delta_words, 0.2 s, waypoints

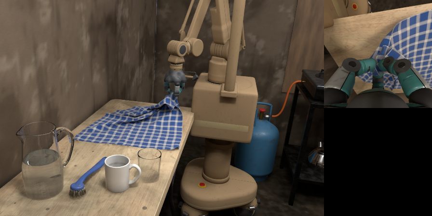R 79 452 1423, 0 100 0, -78 0 -63, 7, tips 0 -15 115, 11 6 114, -12 7 115. Camera 592, 1 35 94, 100 -4 0

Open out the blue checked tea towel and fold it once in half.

R left 2 down 9 near 4 close 7t500508494i488493488m513492487
